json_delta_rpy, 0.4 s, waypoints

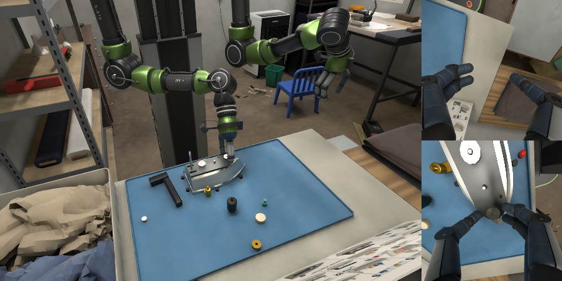R 382 43 880, 0 0 -100, -98 22 0, 35, tips 0 -26 146, 12 26 146, -12 25 146. L 380 422 1018, 0 0 -100, -20 98 0, 60, tips 0 39 137, 12 -38 138, -12 -38 138. Base. Camera 975 -220 1419, -76 26 -59, 36 93 -4

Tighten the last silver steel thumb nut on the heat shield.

{"right": {"position": {"x": -1.5, "y": 0.1, "z": -1.2}, "rotation": {"roll": 0.0, "pitch": 0.1, "yaw": 12.5}, "grip": 0.16, "thumb": {"thumb_x": 0.0, "thumb_y": 11.5, "thumb_z": -2.0}, "index": {"index_x": 0.0, "index_y": -7.8, "index_z": -1.0}, "middle": {"middle_x": 0.0, "middle_y": -8.5, "middle_z": -1.0}}, "left": {"position": {"x": 0.1, "y": -0.5, "z": 0.1}, "rotation": {"roll": 0.1, "pitch": 0.1, "yaw": 0.8}, "thumb": {"thumb_x": 0.0, "thumb_y": 0.1, "thumb_z": 0.1}, "index": {"index_x": 0.0, "index_y": 0.6, "index_z": -0.3}, "middle": {"middle_x": 0.0, "middle_y": 0.5, "middle_z": -0.3}}, "base": {"forward": -0.3, "left": 0.5, "turn_left": 0.0}}
